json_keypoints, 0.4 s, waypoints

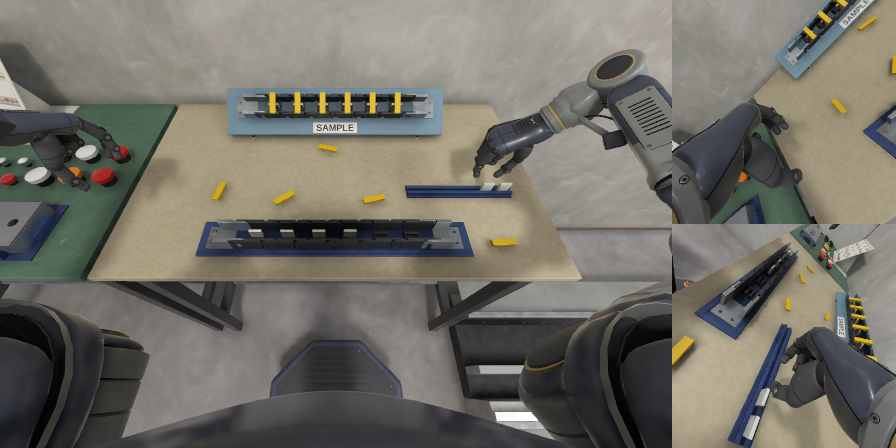R 513 -352 933, 0 2 -100, 0 100 2, 18, tips 15 24 124, 15 71 125, 7 43 74, -10 40 66, -21 39 59. L 433 436 1032, 0 0 -100, -98 17 0, 64, tips 15 -7 125, 24 -86 126, 6 -86 126, -10 -40 66, -21 -40 59. Base. Head 0 58. Camera 102 0 1371, 53 0 -85, 0 -100 0
{"right": {"points": [513.2, -354.3, 1053.1, 513.4, -371.4, 932.8, 513.4, -333.3, 933.4], "thumb": [14.8, 23.8, 123.8], "index": [15.3, 70.5, 125.3], "middle": [6.5, 43.5, 73.9], "ring": [-9.6, 39.9, 66.1], "little": [-21.4, 38.8, 59.4]}, "left": {"points": [432.8, 435.7, 1152.0, 391.4, 443.3, 1032.1, 474.2, 428.7, 1032.0], "thumb": [14.9, -7.3, 124.5], "index": [23.8, -86.4, 125.5], "middle": [6.2, -86.4, 125.8], "ring": [-9.7, -40.3, 65.9], "little": [-21.5, -39.5, 59.4]}, "base": [0.0, 0.0, 0.000], "head": [0.002, 1.013]}

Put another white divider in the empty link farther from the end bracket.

{"right": {"points": [524.6, -381.2, 1036.7, 525.2, -399.3, 916.6, 525.1, -361.3, 916.9], "thumb": [14.9, 23.6, 123.8], "index": [15.2, 69.8, 125.2], "middle": [5.7, 43.0, 74.1], "ring": [-9.6, 39.8, 66.2], "little": [-21.6, 39.5, 59.6]}, "left": {"points": [432.8, 436.0, 1152.2, 391.2, 443.4, 1032.3, 474.3, 428.8, 1032.2], "thumb": [14.9, -7.5, 124.5], "index": [23.8, -86.6, 125.5], "middle": [6.1, -86.6, 125.9], "ring": [-9.7, -40.3, 66.0], "little": [-21.3, -39.5, 59.4]}, "head": [-0.001, 1.010]}
